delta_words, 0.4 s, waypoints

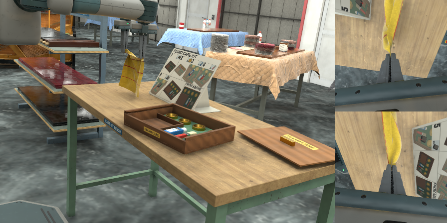R -110 288 1957, 0 100 0, 97 0 26, 3. L -222 289 2132, 0 100 1, -63 1 -78, 3. Base. Camera 526, 2 28 96, 100 -9 0

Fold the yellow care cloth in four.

R left 30 down 33 near 22 cw 4 open 2 L left 32 down 31 near 21 tipnear 1 ccw 4 close 3 B500500500
